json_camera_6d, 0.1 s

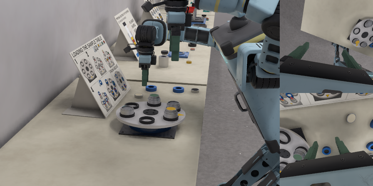R 23 -51 2013, -2 95 30, 11 -30 95, 57. L 100 -120 1364, -2 95 31, 2 -31 95, 110. Base. Camera 688, 2 -95 -31
{"right": {"position": [0.023, -0.051, 2.013], "rotation": [-0.994, -0.049, 0.095, 0.106, -0.298, 0.949], "gripper": 0.057}, "left": {"position": [0.100, -0.120, 1.364], "rotation": [-1.000, -0.023, 0.011, 0.018, -0.309, 0.951], "gripper": 0.110}, "base": [0.000, 0.000, 0.000]}

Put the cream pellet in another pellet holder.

{"right": {"position": [0.013, -0.045, 2.063], "rotation": [-0.994, -0.049, 0.097, 0.107, -0.301, 0.948], "gripper": 0.057}, "left": {"position": [0.100, -0.121, 1.364], "rotation": [-1.000, -0.023, 0.011, 0.018, -0.308, 0.951], "gripper": 0.110}, "base": [0.000, 0.000, 0.000]}
